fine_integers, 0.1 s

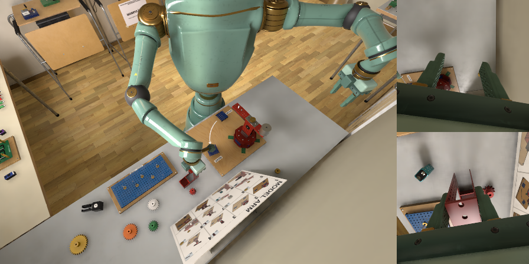R 547 -124 107, 0 0 -100, 81 59 0, 40. L 375 467 323, 0 0 -100, 99 17 0, 58. Base. Camera 821 -110 913, -49 2 -87, 7 100 -1
54666,-12419,10735,-14265,-27932,13,3973,37477,46729,32275,20236,24024,-40,5846,0,0,0

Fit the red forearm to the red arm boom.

54734,-12500,11387,-14289,-27922,5,2971,37478,46727,32273,20236,24025,-40,5846,-2,16,-1
